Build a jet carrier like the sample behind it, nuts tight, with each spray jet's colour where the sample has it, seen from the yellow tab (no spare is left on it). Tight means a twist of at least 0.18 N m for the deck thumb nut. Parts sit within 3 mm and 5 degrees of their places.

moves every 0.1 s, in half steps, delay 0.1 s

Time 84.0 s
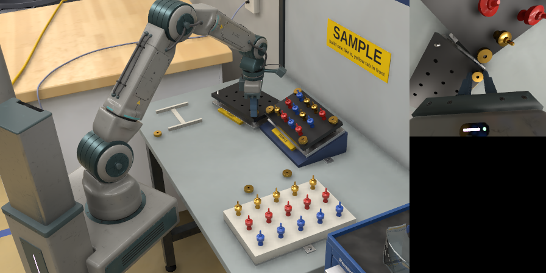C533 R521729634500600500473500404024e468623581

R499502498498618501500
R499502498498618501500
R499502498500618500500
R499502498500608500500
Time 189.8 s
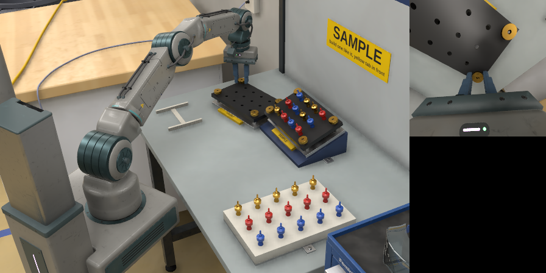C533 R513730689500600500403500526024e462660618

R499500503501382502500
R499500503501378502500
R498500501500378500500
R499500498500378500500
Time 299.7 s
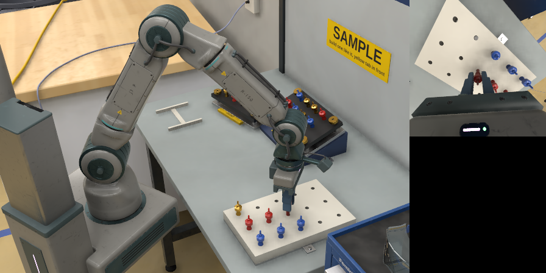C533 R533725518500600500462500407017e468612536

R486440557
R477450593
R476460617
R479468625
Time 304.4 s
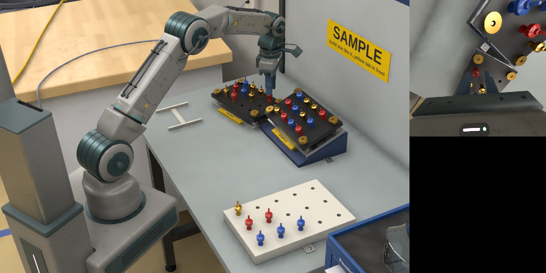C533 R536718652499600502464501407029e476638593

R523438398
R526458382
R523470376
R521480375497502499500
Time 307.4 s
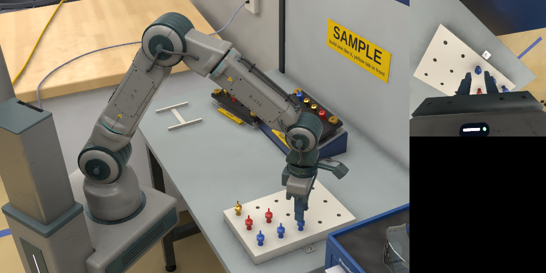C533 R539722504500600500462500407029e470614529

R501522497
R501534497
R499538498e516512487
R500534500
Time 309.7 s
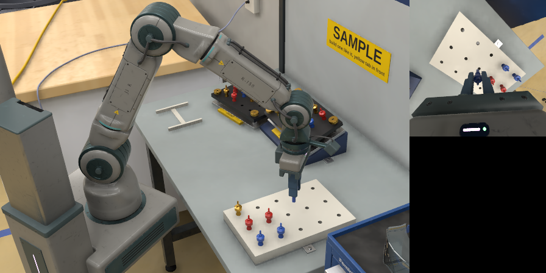C533 R537715520500600500462500407017e463609535

R476488626500498500500
R476492626
R476492628
R478494627
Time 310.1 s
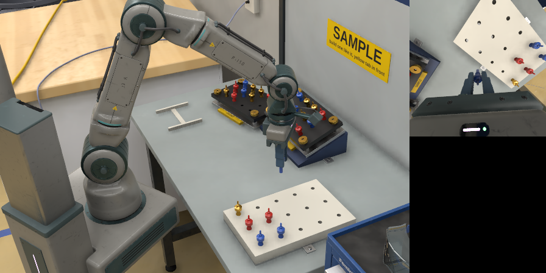C533 R531712546501600499463500407017e456606543

R478496627
R478498627
R476498628
R476500628501498502500
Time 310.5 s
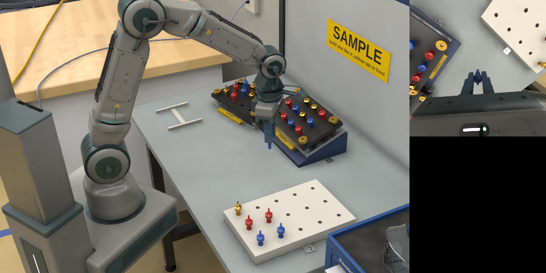C533 R527711573500600499463500407017e454606551

R476502628
R478504627
R478504627
R477504626e520522548
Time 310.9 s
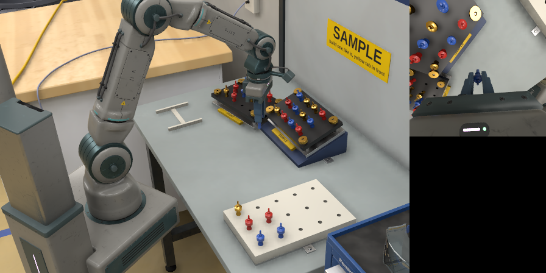C533 R522711596500600499464499407017e456609560

R476506628
R477510626
R477514626
R478516621
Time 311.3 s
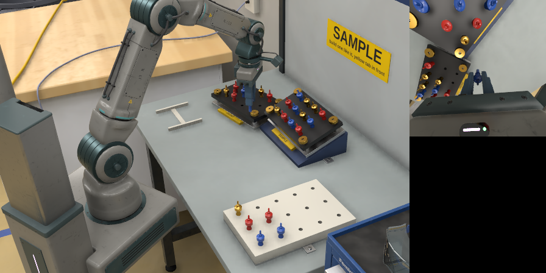C533 R517713626499600499463499407017e460614572

R480520610
R485522581501498497500
R492522551
R496514521
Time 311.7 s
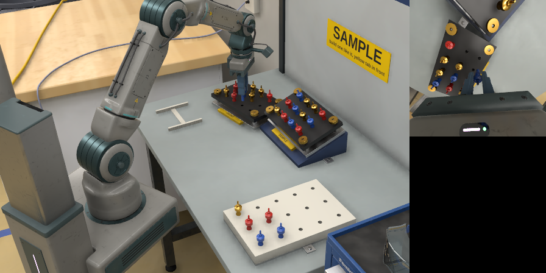C533 R512717649500600499464499407017e463622585

hold
R500500500
hold
R502502499
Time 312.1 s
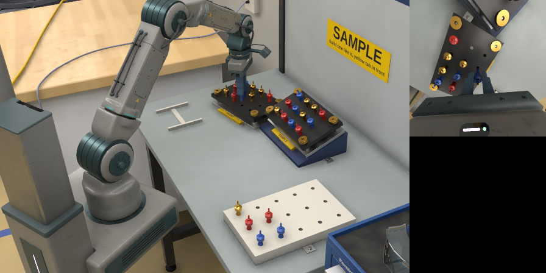C533 R512719651501600500464500407017e463624587

R501514497
R501526497
R502532499
R500530500
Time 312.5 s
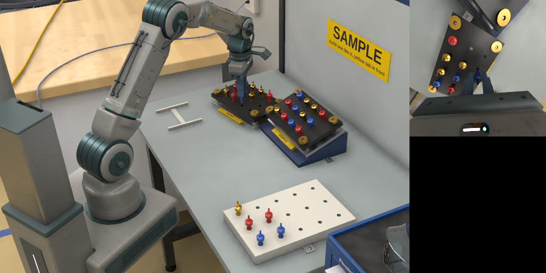C533 R512721651500600500464500407017e464624587

R500530500
R500538500
R500522500
hold
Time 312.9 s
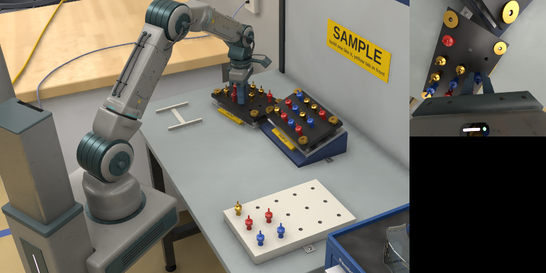C533 R512728651500600500464500407017e465627589

hold
R502500499500500500512
hold
hold
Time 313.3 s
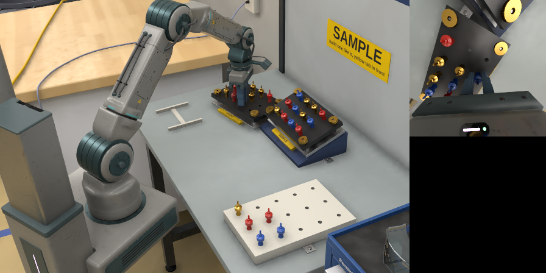C533 R512729651501600500464500407025e465627589

hold
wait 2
R498478501
R501454497
R506426478
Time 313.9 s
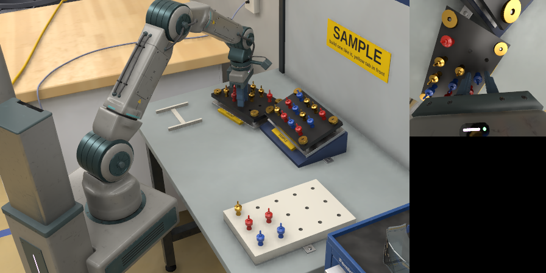C533 R512728651500600500464500407029e465626589

R515412453
R525416423
R529434400499500503500
R533454383e490460427
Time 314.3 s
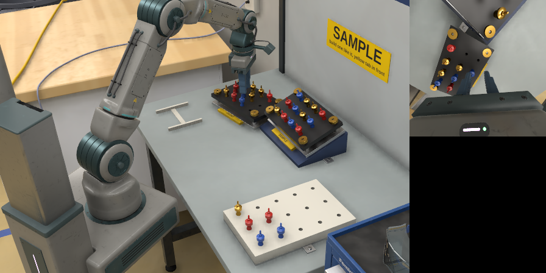C533 R515711642501600500464500407029e461619580

R531468375
R529478374
R524484374
R524490372
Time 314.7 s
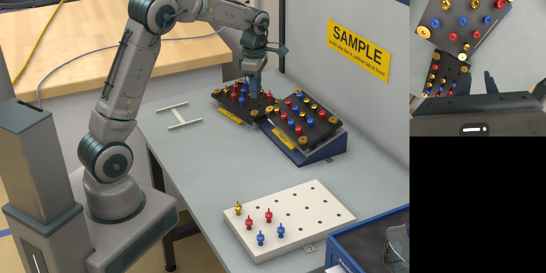C533 R522703617500600500464500407029e458611566

R523496370
R519500371
R516502368500500500500
R514504369
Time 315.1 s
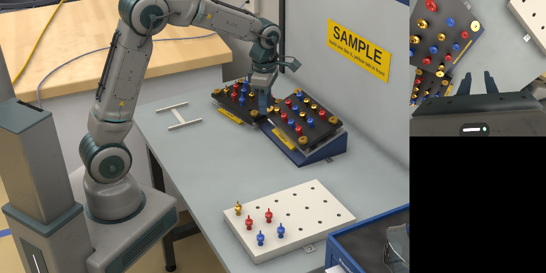C533 R527702590500600500464500407029e454607555

R514506369
R510510371
R507514368
R505516369
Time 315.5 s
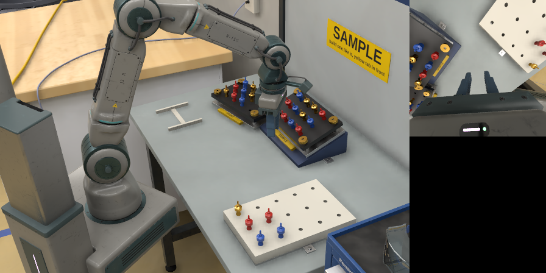C533 R529704563500600500464500407029e452605547

R501518370
R499522371
R498524372500502500500
R496528372
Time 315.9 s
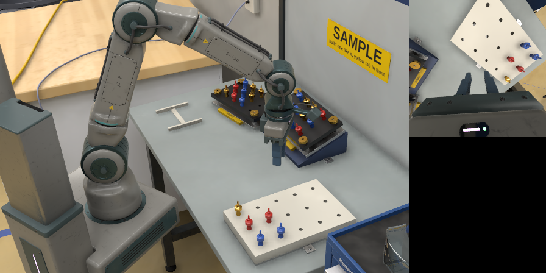C533 R530707536500600500465500407029e453605541

R492532374
R489540382e525514455
R488544395
R491544424
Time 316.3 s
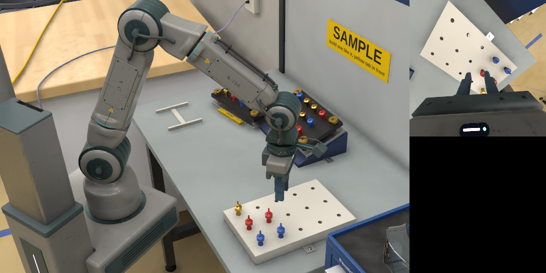C533 R529714510500600500464500407029e458607533

R494538457
R496522484
R500506494
R500500500
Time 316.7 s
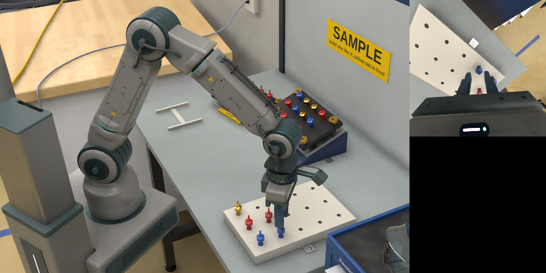C533 R527722499500600500464500407029e463610528

hold
R500502500
R501510497
R500520496
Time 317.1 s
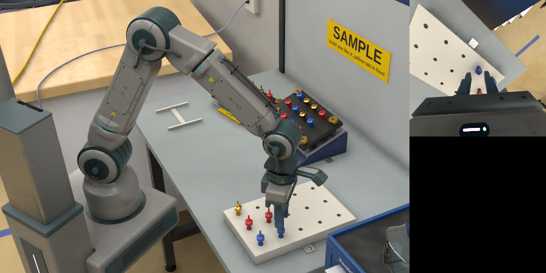C533 R527722499500600500464500407029e463610528

R499532498
R500538500
R500534500
R500526500
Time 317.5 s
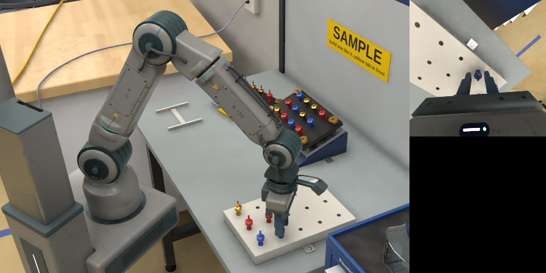C533 R527729498500600500464500407029e466612527

R500512500
hold
hold
R500500500500500500471
hold
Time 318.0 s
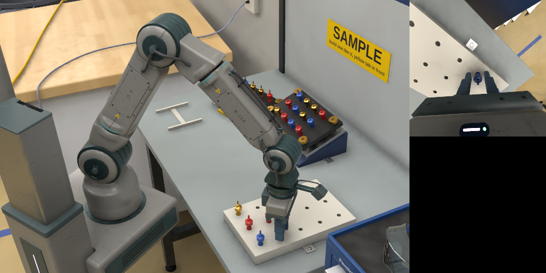C533 R527731498500600500464500407029e468613526

hold
hold
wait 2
R500478500
R498456501
